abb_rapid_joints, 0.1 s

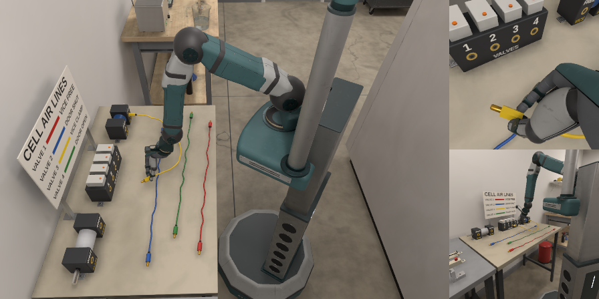R joints -33 54 118 -19 69, 454 301 94, -16 56 -81, 85 -33 -40, 3, tips 16 35 124, 16 62 125, 7 45 63. Torso joints 853. Base. Camera -170 784 1107, 33 -57 -75, -86 -52 1
MoveAbsJ [-33.1,53.6,117.7,-18.5,68.6], vmax, fine, tool0;
g_MoveTo 3.4;
Set_thumb [15.9,35.4,124.1];
Set_index [15.9,62.4,125.0];
Set_middle [6.8,45.3,62.5];
Set_torso [852.5];
Set_base [0.0,0.0,0.0];

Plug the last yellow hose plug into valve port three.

MoveAbsJ [-30.9,53.9,115.1,-13.5,75.1], vmax, fine, tool0;
g_MoveTo 0.0;
Set_thumb [16.3,46.3,120.5];
Set_index [16.8,51.2,121.2];
Set_middle [6.8,45.3,62.4];
Set_base [-0.1,0.0,0.0];
